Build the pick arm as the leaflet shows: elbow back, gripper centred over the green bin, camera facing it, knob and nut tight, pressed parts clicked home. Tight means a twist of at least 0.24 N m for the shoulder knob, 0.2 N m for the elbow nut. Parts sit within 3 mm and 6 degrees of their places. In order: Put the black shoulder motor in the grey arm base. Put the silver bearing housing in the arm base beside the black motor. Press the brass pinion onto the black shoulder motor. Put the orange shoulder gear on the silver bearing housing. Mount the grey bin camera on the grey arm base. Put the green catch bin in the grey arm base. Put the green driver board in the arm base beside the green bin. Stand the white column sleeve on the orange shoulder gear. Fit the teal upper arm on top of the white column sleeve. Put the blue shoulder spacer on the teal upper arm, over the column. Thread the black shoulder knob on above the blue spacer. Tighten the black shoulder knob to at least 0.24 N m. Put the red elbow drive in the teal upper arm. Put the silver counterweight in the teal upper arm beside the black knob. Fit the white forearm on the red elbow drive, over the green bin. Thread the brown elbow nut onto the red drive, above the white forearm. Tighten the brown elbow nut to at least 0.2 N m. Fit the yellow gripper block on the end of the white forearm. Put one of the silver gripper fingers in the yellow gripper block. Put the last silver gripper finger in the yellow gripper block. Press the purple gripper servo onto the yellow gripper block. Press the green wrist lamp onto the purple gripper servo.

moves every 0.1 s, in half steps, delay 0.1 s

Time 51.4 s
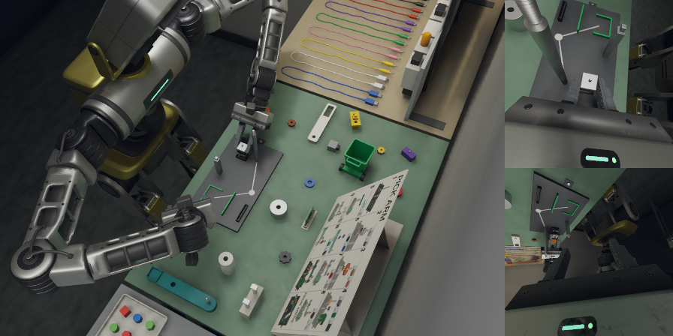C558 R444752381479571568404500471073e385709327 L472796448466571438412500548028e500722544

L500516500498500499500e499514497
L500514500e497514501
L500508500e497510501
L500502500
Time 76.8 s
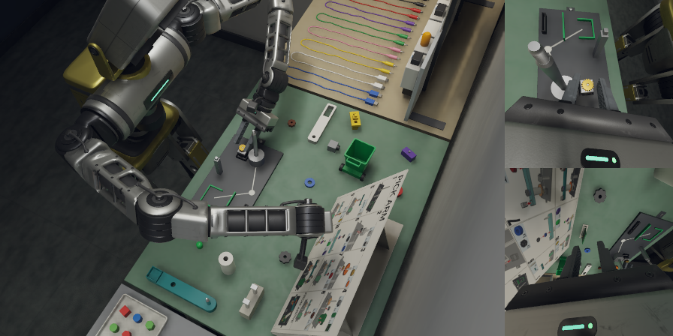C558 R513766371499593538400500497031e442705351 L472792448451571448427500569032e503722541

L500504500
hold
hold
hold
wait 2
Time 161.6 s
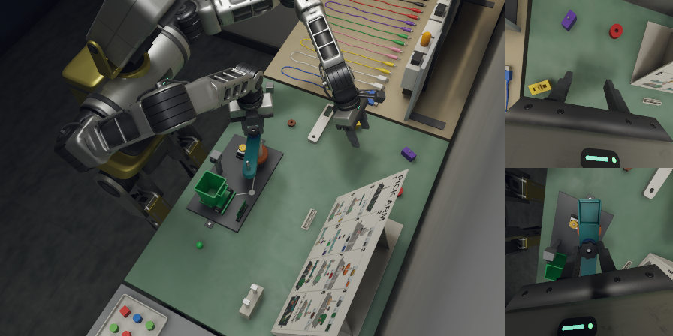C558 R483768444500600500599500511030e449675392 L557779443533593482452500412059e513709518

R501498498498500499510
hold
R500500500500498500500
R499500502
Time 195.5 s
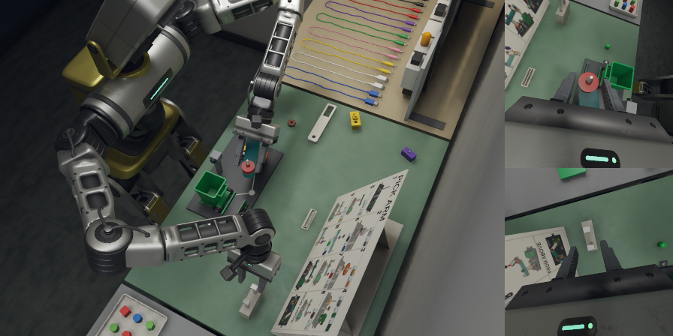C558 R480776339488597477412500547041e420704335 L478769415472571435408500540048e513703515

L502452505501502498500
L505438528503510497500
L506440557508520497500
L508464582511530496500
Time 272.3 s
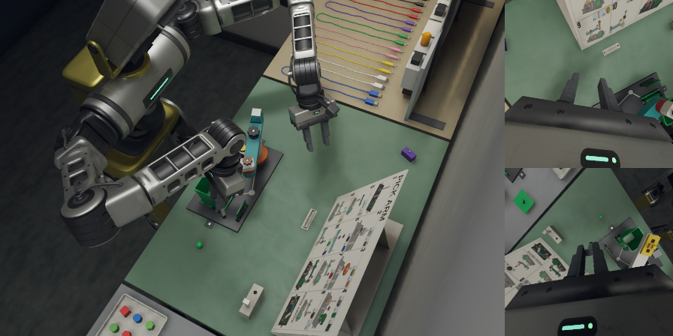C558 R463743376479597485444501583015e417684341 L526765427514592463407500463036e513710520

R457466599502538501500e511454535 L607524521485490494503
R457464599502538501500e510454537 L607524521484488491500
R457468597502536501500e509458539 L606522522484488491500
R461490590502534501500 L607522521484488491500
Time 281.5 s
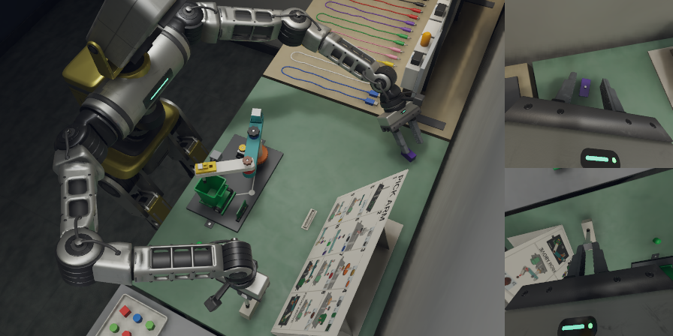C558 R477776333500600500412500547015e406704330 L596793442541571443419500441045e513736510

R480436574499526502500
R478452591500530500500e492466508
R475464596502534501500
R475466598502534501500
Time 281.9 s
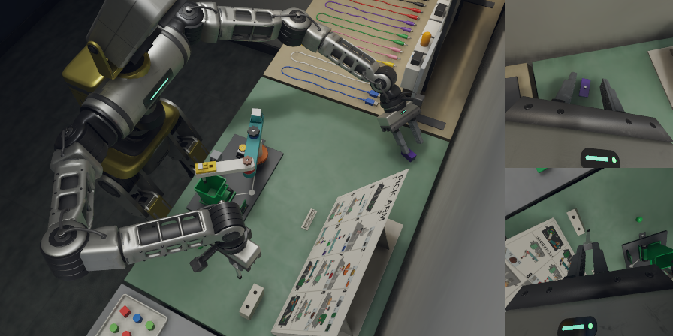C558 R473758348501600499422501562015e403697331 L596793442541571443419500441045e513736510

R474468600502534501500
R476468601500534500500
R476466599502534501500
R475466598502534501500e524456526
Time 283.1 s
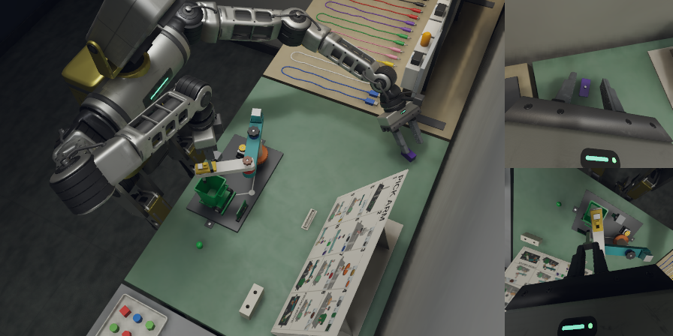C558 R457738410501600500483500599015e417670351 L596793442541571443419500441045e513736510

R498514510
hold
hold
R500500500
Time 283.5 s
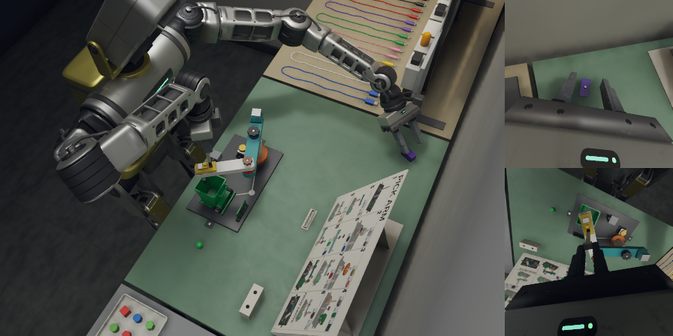C558 R456740414500600500488500599015e419669354 L596793442541571443419500441045e513736510

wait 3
R500504500500498500500
R499510502500496500500
R497512501
R498510499
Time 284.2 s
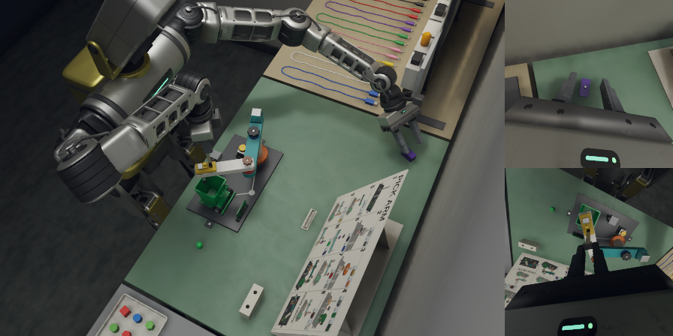C558 R456741414501600500487500599015e420669354 L596793442541571443419500441045e513736510

R501510498
R500510500
R500508500
hold
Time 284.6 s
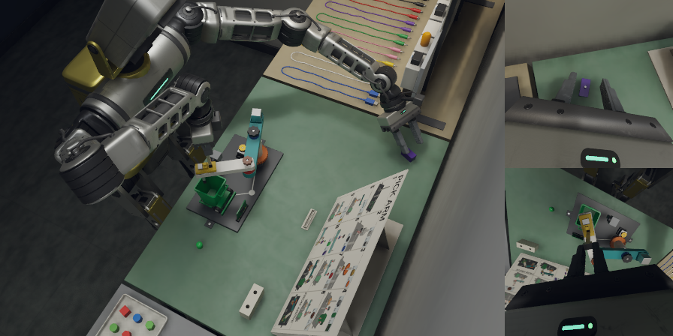C558 R456743414501600500486500599015e421670354 L596793442541571443419500441045e513736510

hold
hold
R500516500
R500536500
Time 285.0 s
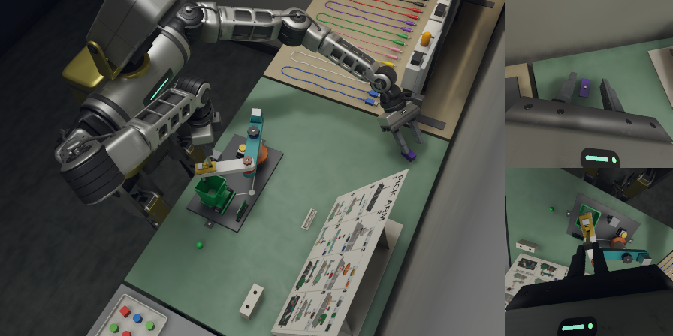C558 R456744414501600500486500599015e421670354 L596793442541571443419500441045e513736510

R500554500
R500562500
R500556500
R500544500
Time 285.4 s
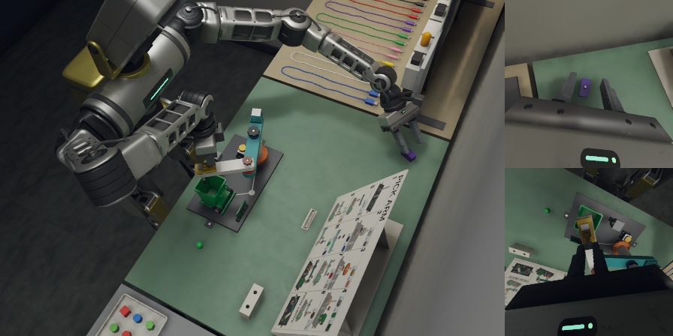C558 R456755414500600500486500599015e425673354 L596793442541571443419500441045e513736510

R499532502
R500522500
R500510500
hold
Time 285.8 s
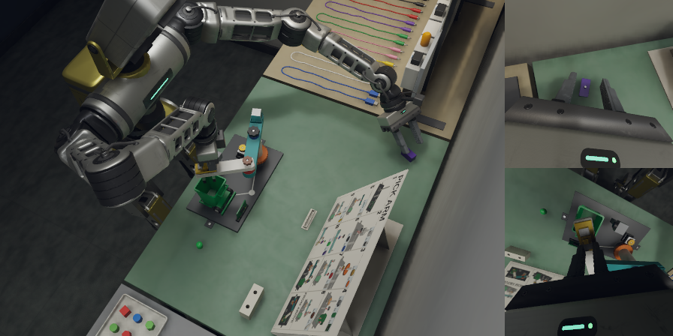C558 R456761414501600500486500599015e429675355 L596793442541571443419500441045e513736510

hold
R500506500500500500510
R500506500500500500508
hold
hold
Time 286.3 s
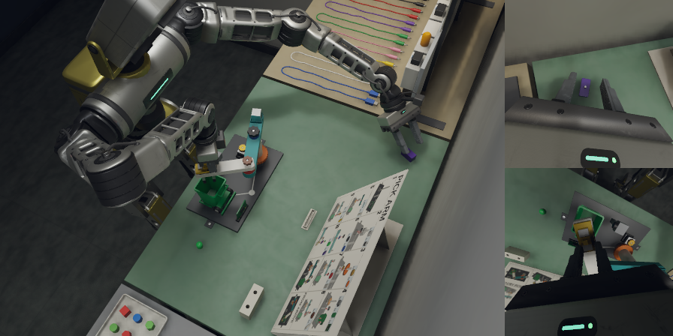C558 R456762414501600500486500599023e429676355 L596793442541571443419500441045e513736510

hold
hold
R500482500 L499516502
R500466500 L500534504
R500464500e479482497 L499544502
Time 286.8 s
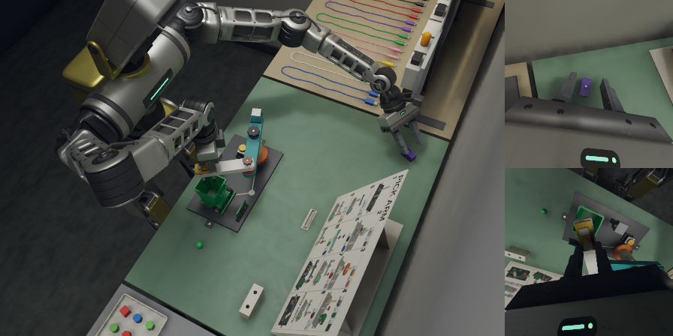C558 R456759414501600500486500599023e428675355 L595795442541571443419500441045e513736509

R500472500 L499542502
R500484500 L500534500
R500494500 L502524501
L500512500
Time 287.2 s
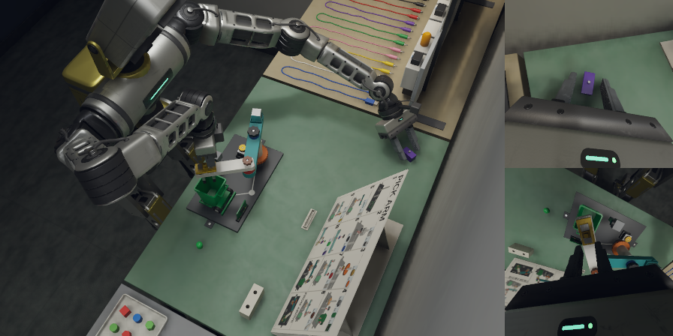C558 R456754414501600500486500599023e425673354 L596803442541571443419500441045e512741506

hold
hold
L500500500500498500460
L500500500500498500460
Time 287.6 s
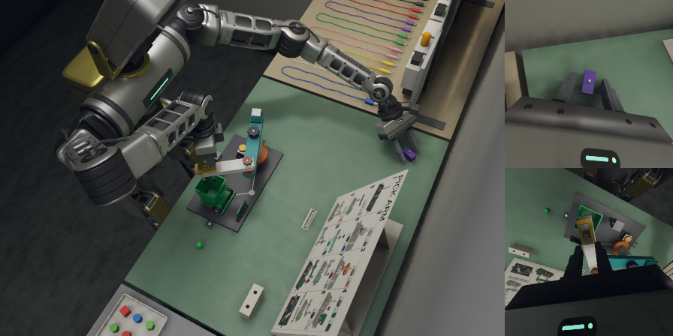C558 R456754414501600500486500599023e425673354 L595804442541571443419500441045e512742505

L500500500500500500470
hold
hold
hold
R497488488 L500476500
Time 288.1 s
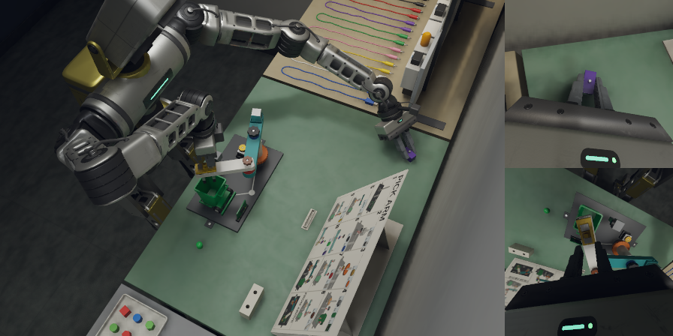C558 R456754414501600500486500599023e425673354 L596804442542571443419500441019e512742505

R491478472500502500506 L498450499
R481496448500504500500 L488422497500506500500
R473526427500506500505 L473410492500512500500e504446550
R470542415502508501500 L451410487500520500500e498444558
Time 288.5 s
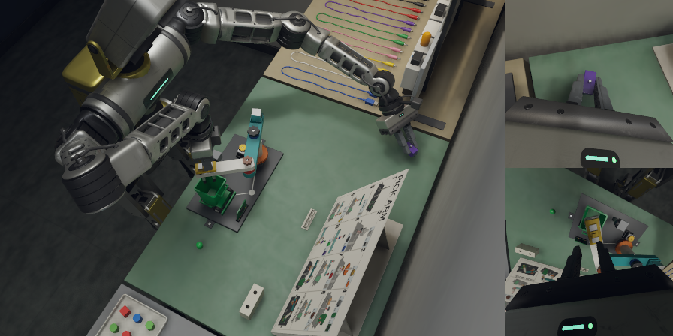C558 R454752408501600500488501599029e419674350 L595794442541571442419500442019e513737510

R467544411500508500504 L430420480500528500500
R468550414500506500500 L416440478499534502500
R471558422500506500503 L409456478499538502500
R476568435499506502500e454564465 L406468476499540502500
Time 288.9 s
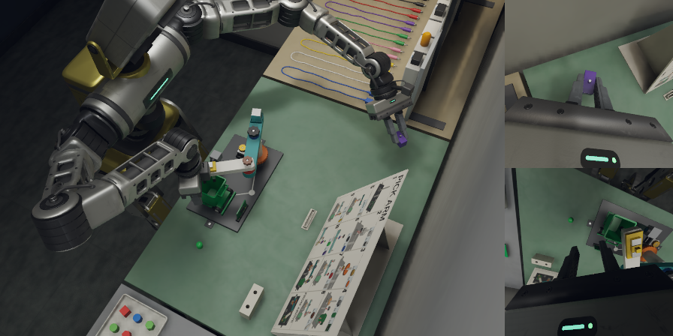C558 R448762390501600501493499600038e404684337 L581778439530571436409501458019e512727522

R483574449497504501500e467572466 L406472476500540500500
R487580464e483578473 L406476476500538500500
R493582477498502499500e494570480 L406476476500538500500
R497580488e508562491 L405476478499540502500
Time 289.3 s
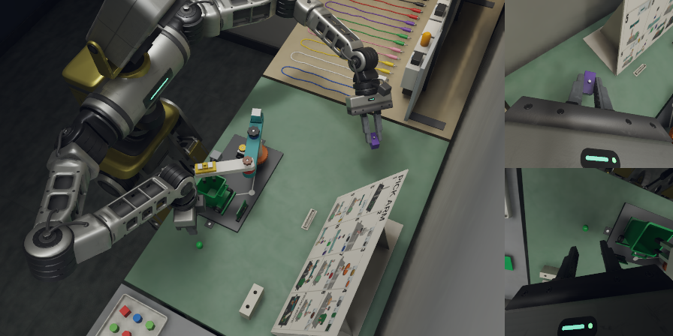C558 R443777378500600500496500600041e396699329 L561772434512571431401501484019e510725528

R500576496e512554492 L405476478499540502500
R500562500 L405476478499540502500
R500542500 L406476481500538500500
R500520500e501518498 L406476481500538500500
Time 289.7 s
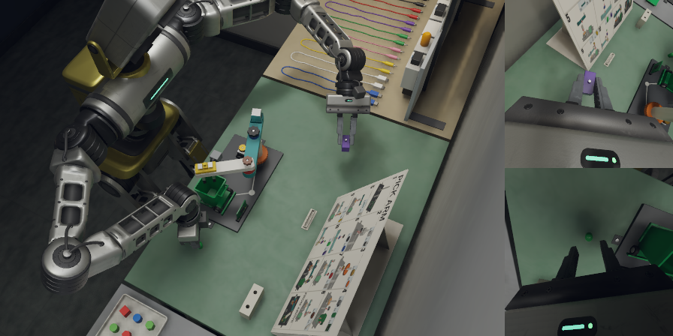C558 R443793377500600500497500600041e398710328 L541766429491571430401500512019e509725530

R500506500 L406476481500538500500
L406476481499538502500
L407476483500538500500
L407476483500538500500
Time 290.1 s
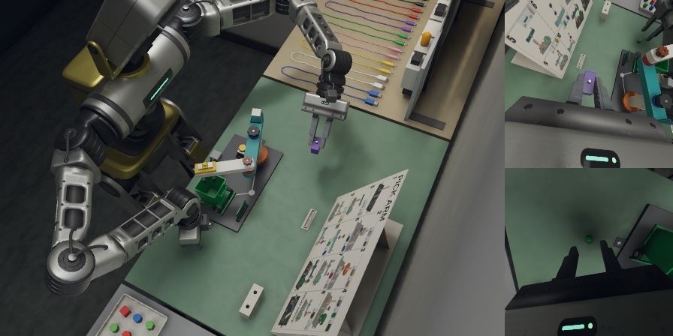C558 R443796377500600500497500600041e398713328 L524762426475571434407501536019e510724528

L407476483500538500500
L408476481501538503500e513492464
L409476484501538503500e514490458
L409476484500538500500e514492454
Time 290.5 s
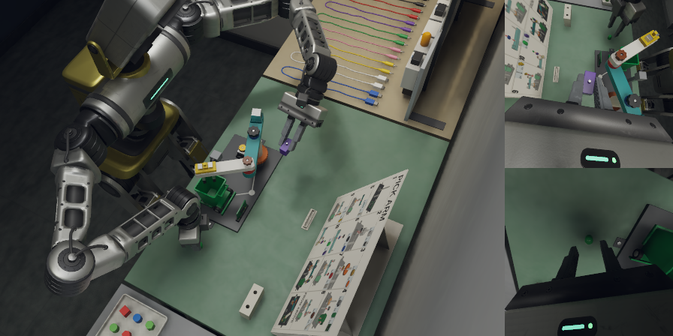C558 R443796377500600500497500600041e398712328 L501756422456571445422500563019e512723523

L409476484500538500500e514490449
L409476484500538500500
L408476486500538500500
L410476487500538500500
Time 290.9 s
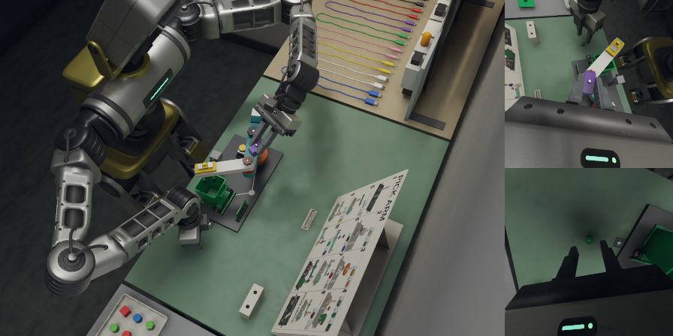C558 R443796377500600500497500600041e398713328 L482751418442571460443500582019e515721512

L411474485500538500500
L411476485499538502500
L412480486499536502500
L421500487500534500500
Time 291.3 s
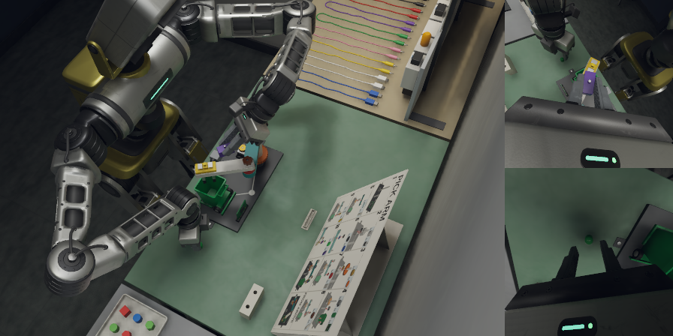C558 R443796377500600500497500600041e398713328 L463746415433571478468500595019e516719497

L432522490500528500500
L459536493499518502500
L484536497
L498522499
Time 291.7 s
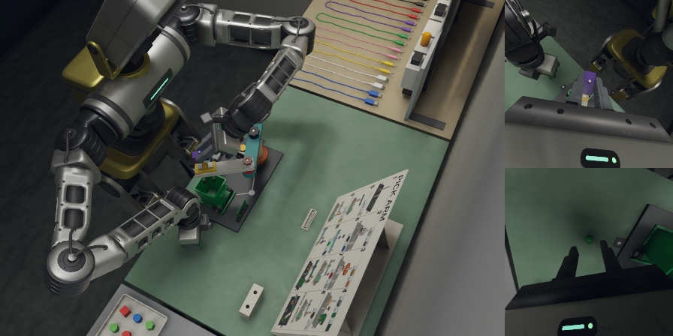C558 R443796377500600500497500600041e398713328 L449748413430571491487500599019e514722484

L499508502
L500502500501500498500
hold
hold
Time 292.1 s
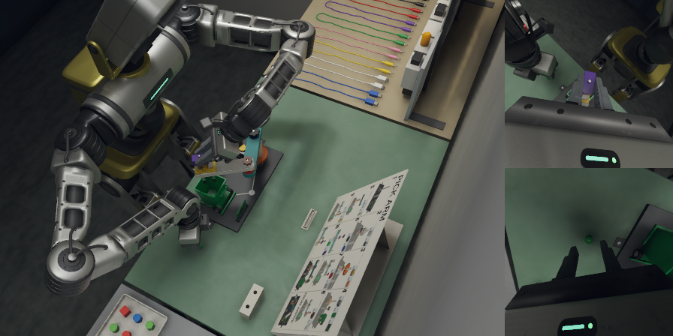C558 R443796377500600500497500600041e398713328 L448752413430571492489500599019e514723484

hold
hold
L504500500500500504500
L509502500499498508500
L511504500499498508500
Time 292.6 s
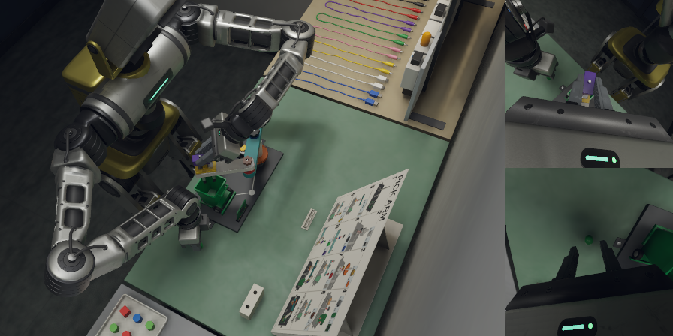C558 R443796377500600500497500600041e398713328 L449752413429570492489500599019e514723484

L509502500
L504504500499500502500
L500508500499500502500
L500512500
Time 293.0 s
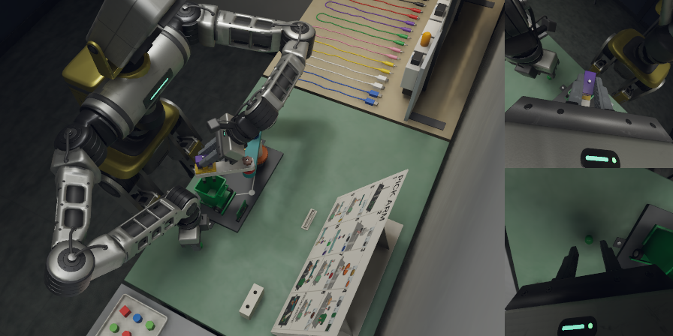C558 R443796377500600500497500600041e398713328 L450753413427568491488500599019e514726485

L500512500e500498500
hold
hold
hold
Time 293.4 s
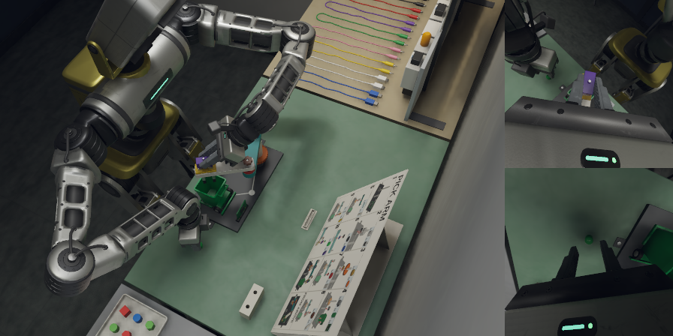C558 R443796377500600500497500600041e398713328 L450755413427567491488500599019e514726486

L500506500
L500512500
L500516500
L500520500
L500520500
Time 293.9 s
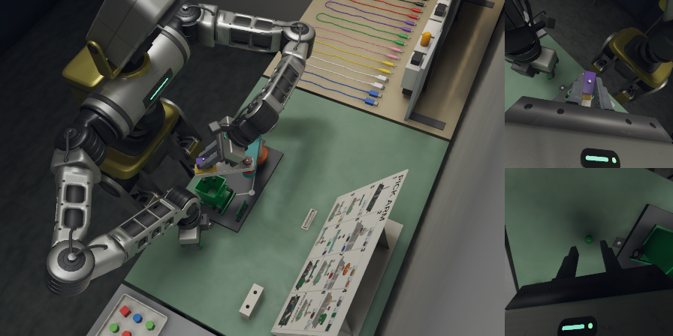C558 R443796377500600500497500600041e398712328 L450756413426567491488501599019e514727486

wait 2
L500512500
L500506500
L500498500
L500494500
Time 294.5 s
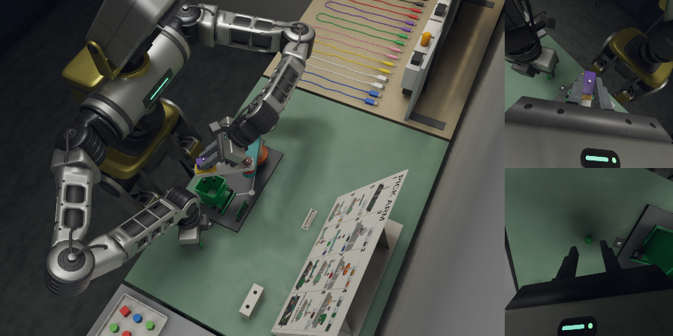C558 R443796377500600500497500600041e398713328 L450756413426567491488501599019e514727486

L500492500
hold
hold
hold
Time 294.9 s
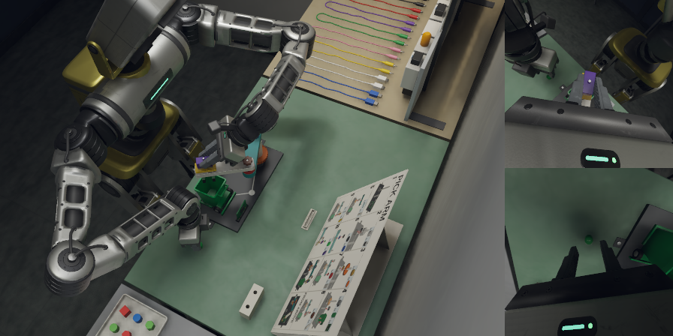C558 R443796377500600500497500600041e398713328 L450755413427567491488500599019e515726486

hold
L500504500
L500508500500500500513
hold
hold
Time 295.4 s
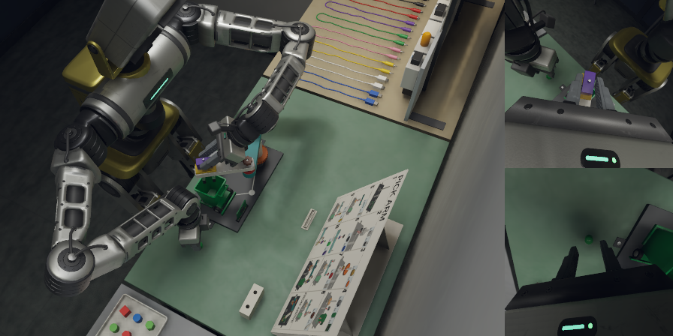C558 R443796377500600500497500600041e398713328 L450756413427567491488500599032e514727486

L500502500
hold
hold
hold
R500516500 L500486500
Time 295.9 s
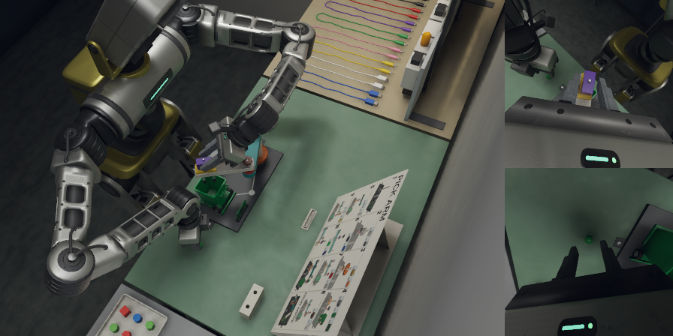C558 R443796377500600500497500600041e398713328 L450756413427567491488500599032e514727486

R500532500 L500470500
R499540502 L500460500
R499538502e504534500 L500460500e501490498
R500530500e499528497 L500466500e501482498
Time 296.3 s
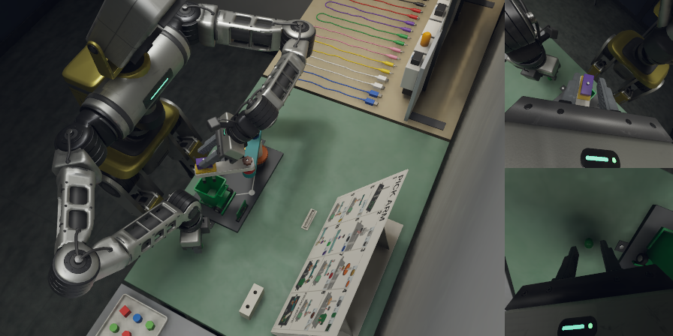C558 R443801377500600500497500600041e400715328 L450751413427567491488500599032e515724485

R501520498e500518500 L498476499e501480498
R501510498 L500486500
R500504500
hold
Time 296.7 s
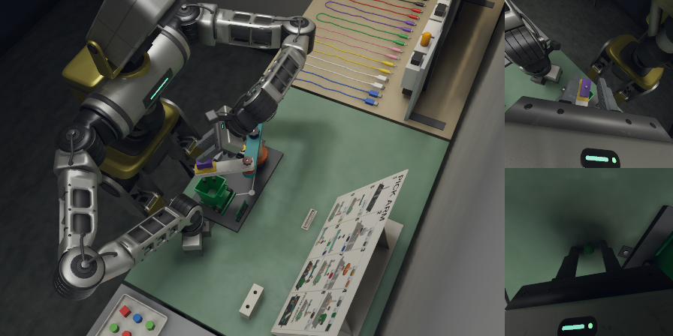C558 R443806377500600500497500600041e400720328 L450745413427567491488500599032e515721485

R500500500500500500460
hold
hold
hold
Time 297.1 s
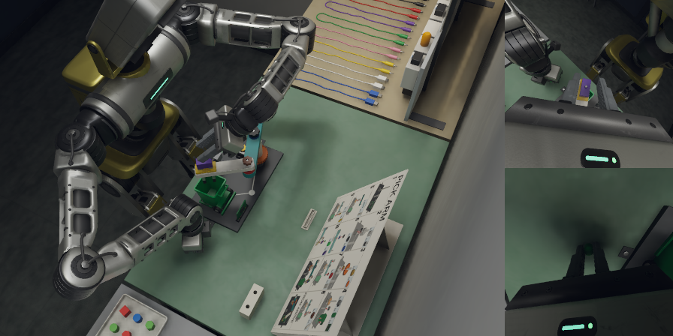C558 R443806377500600500497500600017e400720328 L450745413427567491488500599032e515721485

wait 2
R499474502 L508500521500500500503
R501446503 L518502543500500500508
R501420507 L529502567
R503404514 L536504581500500500513
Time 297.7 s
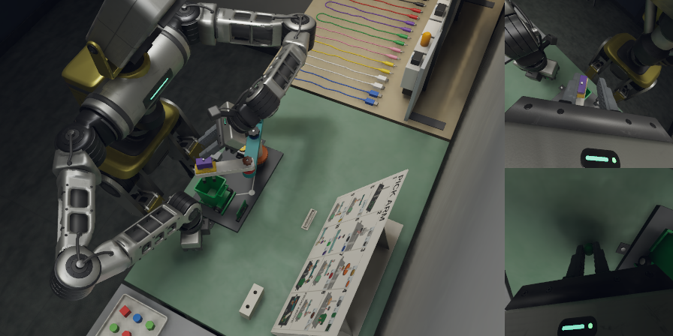C558 R443801377501600500497500600017e398717327 L452745417427567491488500599032e515722490

R507396525499498502500e507446503 L540506592
R510396537e526440509 L542506595500500500517
R513400549500496500500 L539510591
R514404558502496501500 L534516578502502501500e480500585
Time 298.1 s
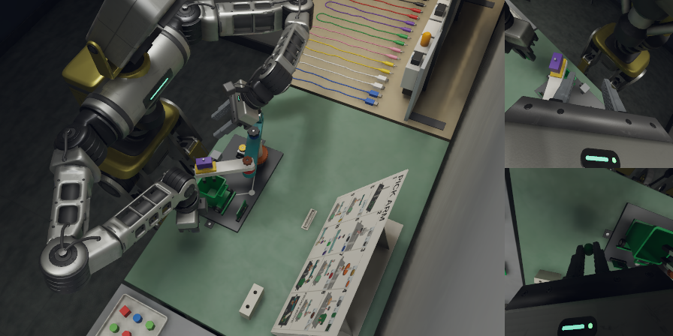C558 R444779382501600500496500600017e399707328 L460746436427567490487501599049e515724511

R516410568501494503500 L522524549
R519414572 L510528522
R520416574500496500500 L503520508
R518420573500494500500
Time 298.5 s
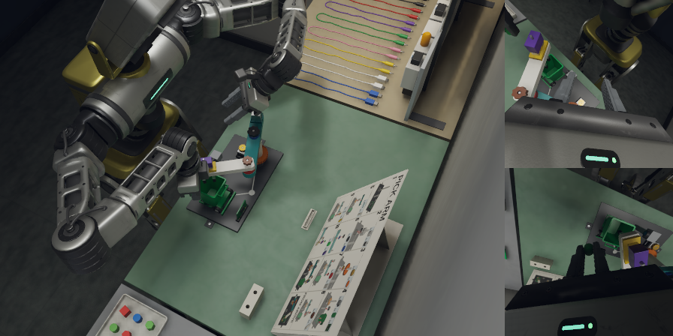C558 R448760396500600500493500600017e411695334 L465751447426567491488500599049e512725523

R518436573e557446554
R518458569502496501500e552456551
R512494547
R506522520
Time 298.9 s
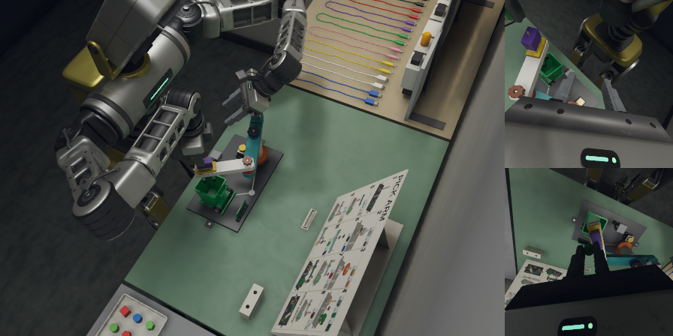C558 R451746411500600499489501599017e423684345 L465752448427567491488500599049e512725524

R501524503
R500510500
R500502500
hold
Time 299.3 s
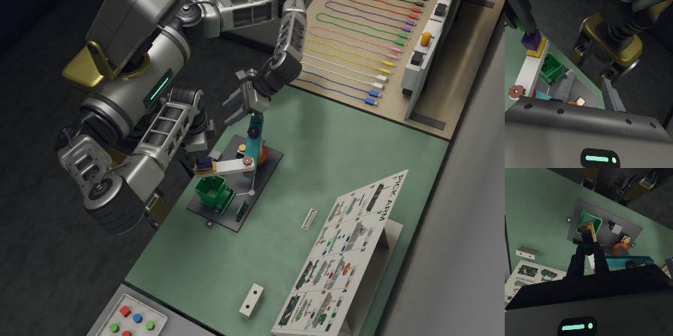C558 R452749413500600500489500599017e427684347 L465752447427567491488500599049e512725523

hold
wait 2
R498504499
R499510497
R499512497
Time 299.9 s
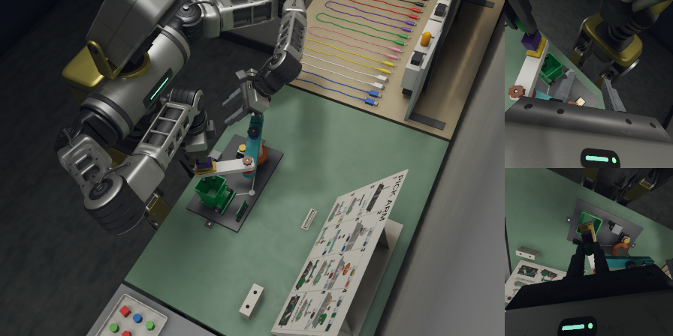C558 R452750413500600500489500599017e427684346 L465752447427567491488500599049e512725524

R500510500
R502510501
R500510500
R500506500
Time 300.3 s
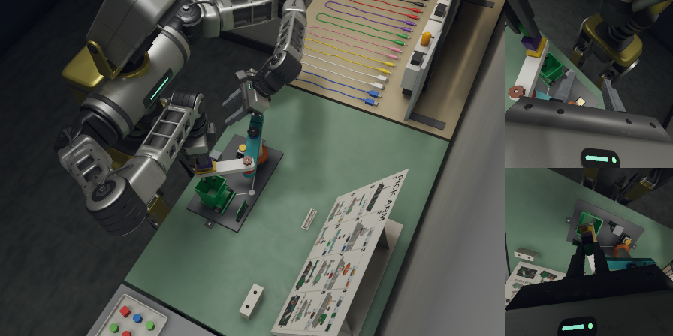C558 R452752413500600500489500599017e427686346 L465752447427567491488500599049e512725524

hold
hold
hold
R500506500
R500510500
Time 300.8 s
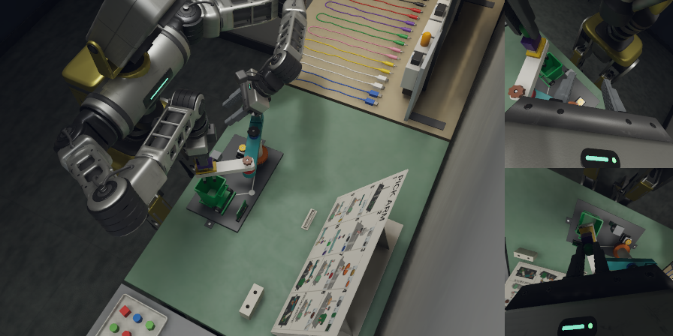C558 R452753413500600500489500599017e427686346 L465752447427567491488500599049e512725524

R500512500
R500514500
R500514500
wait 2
R500508500
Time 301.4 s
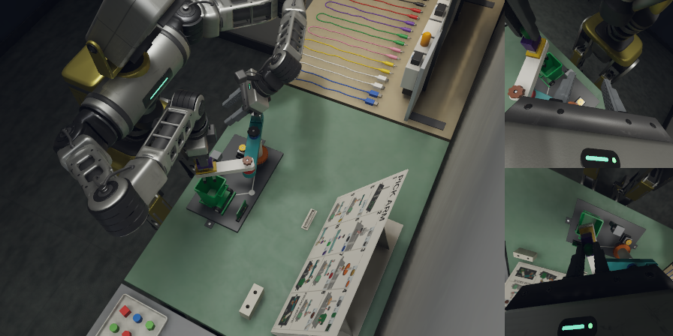C558 R452754413500600500489500599017e428686346 L465752447427567491488500599049e512725524

R500502500
R500496500
R500492500
hold
hold
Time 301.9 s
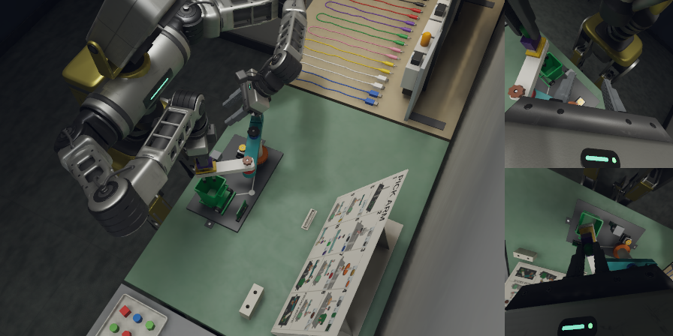C558 R452753413500600500489500599017e428686346 L465752447427567491488500599049e512725524

hold
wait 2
R500504500
R500506500500498500513
R500506500
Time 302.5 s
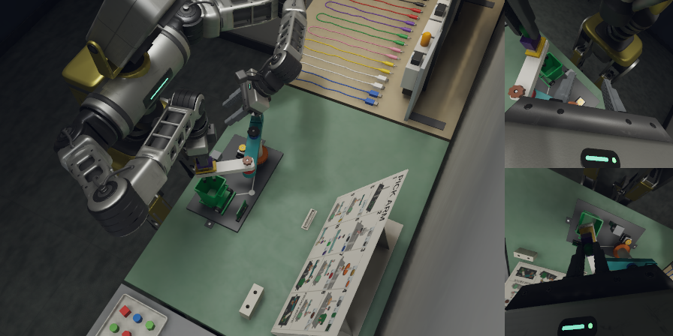C558 R452753413500600500489500599017e428686346 L465752447427567491488500599049e512725524

hold
hold
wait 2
R498482499 L506486511500500500508
R498460499500500500505 L514470523500500500518
